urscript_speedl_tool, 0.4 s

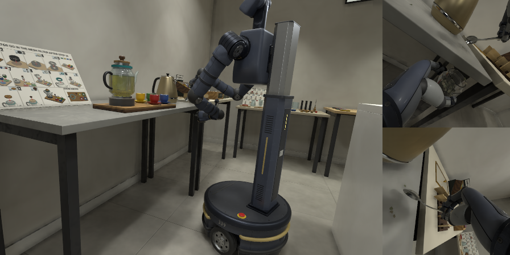R 33 28 1746, 23 78 58, -70 -28 66, 0, tips 13 42 124, 24 52 124, 6 54 125, -10 43 56, -22 42 51. L 100 211 1636, -1 26 97, 100 -1 1, 56, tips 15 -11 125, 24 -82 125, 7 -83 126, -10 -43 56, -22 -41 51. Base. Camera 931, 1 19 98, 100 -7 0

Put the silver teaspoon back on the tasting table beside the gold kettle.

speedl(in_tool([0.015, 0.119, 0.003, -0.10, -0.09, -0.65]), a=5) # right
rq_move(255) # right
set_thumb([0.004, 0.000, 0.002]) # right
set_index([0.000, 0.000, 0.000]) # right
set_middle([0.000, 0.000, 0.000]) # right
set_ring([0.000, 0.000, 0.000]) # right
set_little([0.000, 0.000, 0.000]) # right
speedl(in_tool([0.000, 0.000, 0.000, 0.00, 0.00, 0.00]), a=5) # left
rq_move(146) # left
set_thumb([0.000, 0.000, 0.000]) # left
set_index([0.000, 0.000, 0.000]) # left
set_middle([0.000, 0.000, 0.000]) # left
set_ring([0.000, 0.000, 0.000]) # left
set_little([0.000, 0.000, 0.000]) # left
set_base([0.000, 0.000, 0.000])
